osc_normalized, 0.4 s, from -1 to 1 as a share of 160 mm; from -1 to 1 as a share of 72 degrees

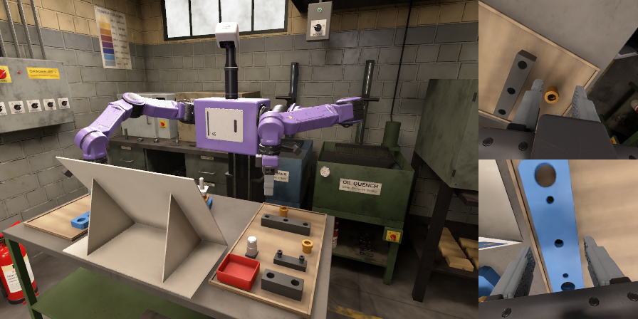R 632 -201 60, 0 0 -100, 8 -100 0, 66. L 393 321 107, 1 -1 -100, -93 -37 0, 42. Base. Camera 1122 577 453, -85 -43 -30, -45 89 -1

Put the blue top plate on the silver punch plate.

[0.000, 0.000, 0.000, 0.000, 0.000, 0.000, -0.40, -0.068, 0.213, -0.174, 0.000, 0.000, 0.000, 0.11, 0.000, 0.000, 0.000]
